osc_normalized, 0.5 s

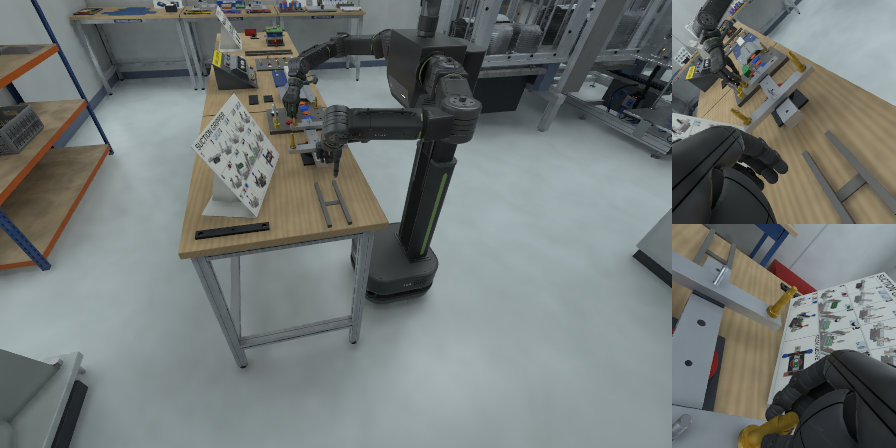R 507 -191 1018, 4 3 -100, 50 87 4, 6, tips 13 29 104, 20 49 105, 5 46 105, -8 36 47, -18 35 42. L 468 356 1092, 0 0 -100, 1 100 0, 64, tips 12 -1 105, 17 -77 105, 4 -77 105, -11 -78 102, -23 -79 90. Base. Camera 663 1138 1595, -19 -71 -67, -97 24 2

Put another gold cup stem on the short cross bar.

[0.000, 0.000, 0.000, 0.000, 0.000, 0.000, 0.29, -0.005, -0.119, 0.011, 0.006, 0.110, 0.010, 0.000, 0.109, 0.006, 0.001, -0.001, 0.019, -0.002, -0.006, 0.019, 0.000, 0.000, 0.000, 0.000, 0.000, 0.000, -0.59, 0.000, 0.000, 0.000, 0.000, 0.000, 0.000, 0.000, 0.000, 0.000, 0.000, 0.000, 0.000, 0.000, 0.000, 0.000, 0.000, 0.000, 0.000]
